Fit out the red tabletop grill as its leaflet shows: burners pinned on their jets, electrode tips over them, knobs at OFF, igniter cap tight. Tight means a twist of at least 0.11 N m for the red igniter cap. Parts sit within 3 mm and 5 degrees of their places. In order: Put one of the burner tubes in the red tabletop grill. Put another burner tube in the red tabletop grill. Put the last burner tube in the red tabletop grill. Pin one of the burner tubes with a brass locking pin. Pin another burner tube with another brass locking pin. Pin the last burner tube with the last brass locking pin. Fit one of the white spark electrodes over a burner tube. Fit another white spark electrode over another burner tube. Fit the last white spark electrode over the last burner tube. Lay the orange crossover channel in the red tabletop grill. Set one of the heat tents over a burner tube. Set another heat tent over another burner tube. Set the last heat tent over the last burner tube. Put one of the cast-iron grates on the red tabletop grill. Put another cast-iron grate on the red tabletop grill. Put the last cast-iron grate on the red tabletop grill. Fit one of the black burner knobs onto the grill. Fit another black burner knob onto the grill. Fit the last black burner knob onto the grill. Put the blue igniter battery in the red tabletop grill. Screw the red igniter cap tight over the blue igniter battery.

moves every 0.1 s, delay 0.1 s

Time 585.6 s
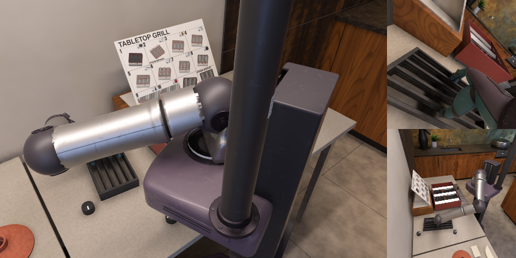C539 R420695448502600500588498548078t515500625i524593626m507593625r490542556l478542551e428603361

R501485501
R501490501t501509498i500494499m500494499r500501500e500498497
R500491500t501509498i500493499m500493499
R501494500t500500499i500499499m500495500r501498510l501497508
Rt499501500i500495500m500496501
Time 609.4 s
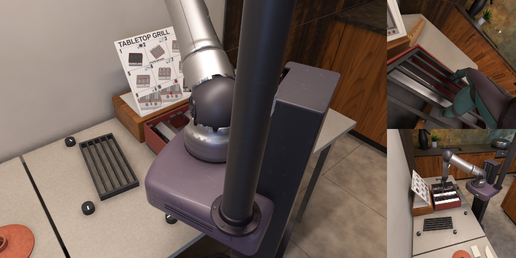C539 R548674497503600499578498562079t515500625i524594626m506594626r490543556l478542551e490547451

R500496499501500501500
R500497499502500501500
hold
R501497499502500501500
R501497499
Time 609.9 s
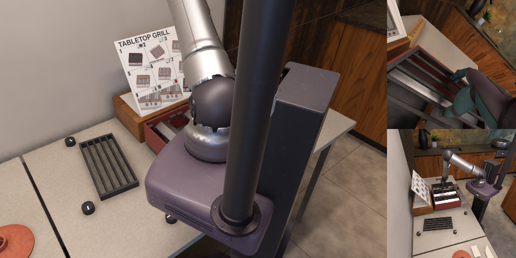C539 R548674497502600500578498562079t515500625i524594626m506594626r490543556l478542551e493546451

R501497499502499502500
R501497498
R501497498
hold
R500496499501500500500
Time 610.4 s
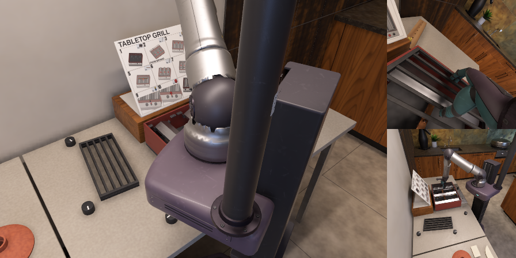C539 R548675497501600502578498562079t515500625i524594626m506594626r490543556l478542551e497544451

hold
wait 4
R499495498
hold
hold
hold
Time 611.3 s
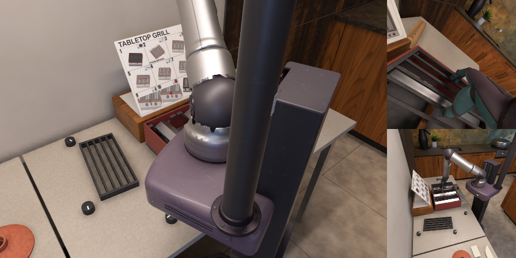C539 R548675497501600502578498562079t515500625i524594626m506594626r490543556l478542551e498544451

R500495499
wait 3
R501496499
R502497499
hold
R502498499
R501498499
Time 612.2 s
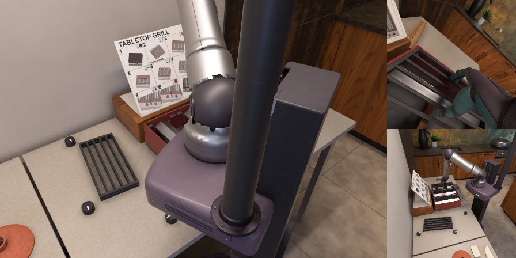C539 R548675497501600502578498562079t515500625i524594626m506594626r490543556l478542551e498544452

R501499499
R501500499
hold
R500498499
hold
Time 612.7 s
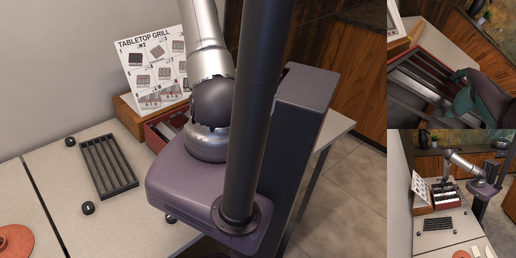C539 R548676497501600502579498562079t515500625i524594626m506594626r490543556l478542551e499545452

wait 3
Rt500541496i498478500m501481497
hold
hold
Rt499534498i499482500m501484498
R500498498t498528499i499485501m501487499
R500502499t499514501i500492501m500493500
Rt500501500i499500500m499500500
Rt500498500i500502500m500502500
hold
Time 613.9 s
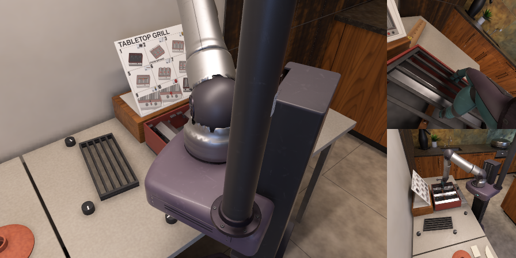C539 R548677497501600503578498562083t515497625i523595626m506595625r490543556l478542551e499546452

hold
hold
Rt500501501
hold
hold
Rt500503500
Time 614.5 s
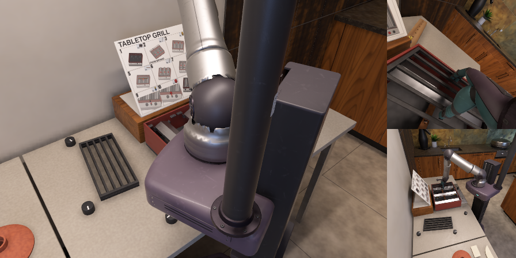C539 R548677497501600502578498562086t515496625i523596626m507596625r490543556l478542551e499546453

Rt501500500m500498500r500498510l501497508
Rt500504501i500497501m500496500r500498508l501497507
Rt500506501i500495501m500494500r500499503l501499503
Rt500505501i500496500m500496500l501501498
Rt500506501
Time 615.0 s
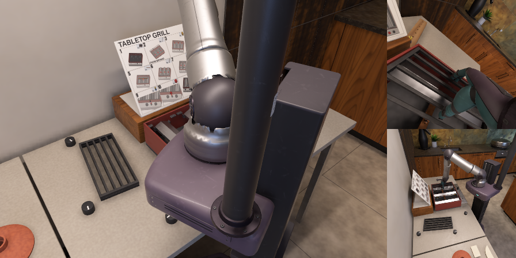C539 R548677497501600503578498562084t515496625i523595626m507595625r490541563l479539557e499546453

Rr500500497l500500498
Rt500502500i500499500m500498500l500500498
R500496498t499500500m500499500r500501498l500501498
R500493498t500499500i500500501r500501500l500501500
R500491499t500499500m500499500r500500502l500500502
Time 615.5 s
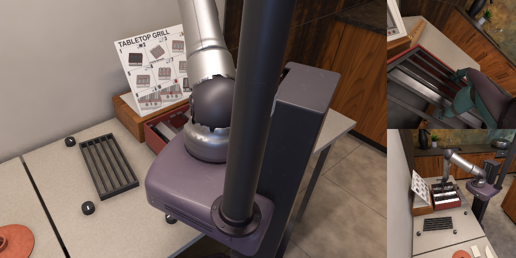C539 R548677497501600502578498562085t515496625i523595625m507595625r490541559l479541553e499546453

R500491499t500499500m499500500
R500491499t500502501i500498500m500498500r500499502l500499502
R499491498t500507501i500498500r499500500l501500500
R497488496t500511502i500496500m500497500r500501498l500501498
R494485494499501501500t500498499i500504499m500504500r500500502l500500502
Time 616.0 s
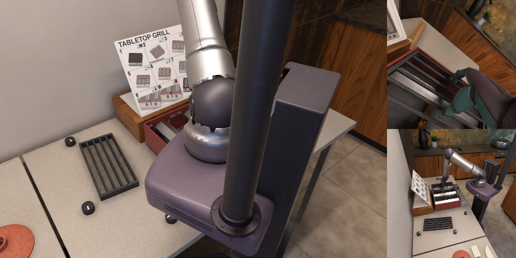C539 R548673497501600502578498562077t515501626i523593626m507593625r490541560l479540555e497543451

R493483492498501501500
R492483491m500505500
R493485492498501500500r500500502l500500502
R494488494r500500502l500500502
R496492496
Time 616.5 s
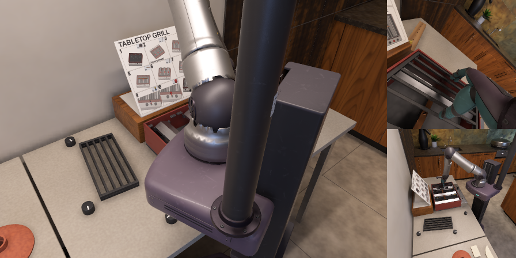C539 R545667494500600500579500561088t515496625i523598625m507598625r490541563l479540558e491540447

R498495497r500500502
R500497498l500499501
hold
hold
hold
R485498486
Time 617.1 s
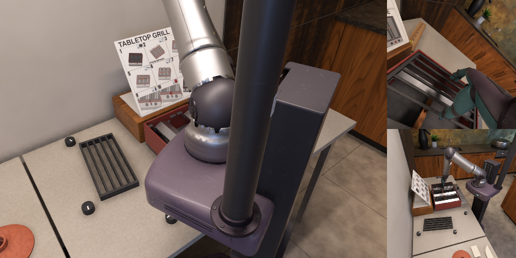C539 R544666494500600500579500561088t515495625i523598625m506598625r490541566l478539560e487539445

R470497474
R457497463
R453497460
R453497459
R453497461
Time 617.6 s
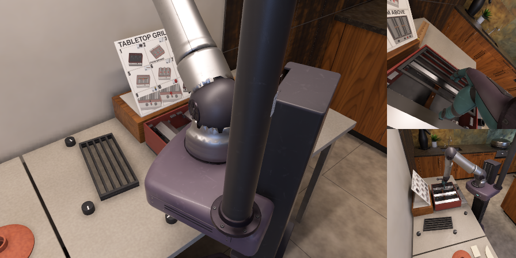C539 R533665485500600500579500561088t515495625i523598625m506598625r490541566l478539560e479536440

R455497464
R456497469499500500500
R457498472
R456498475e412550421
R454498475
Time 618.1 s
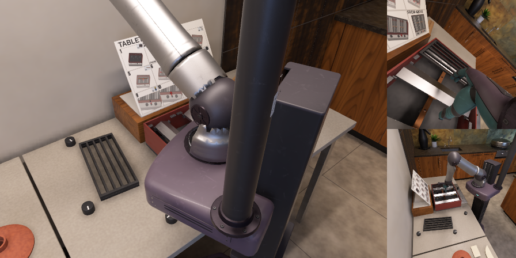C539 R512664470500600499579500561088t515495625i523598625m506598625r490541566l478539560e447543416

R452497473
R451497471
R449496470
R447496470
R446497470
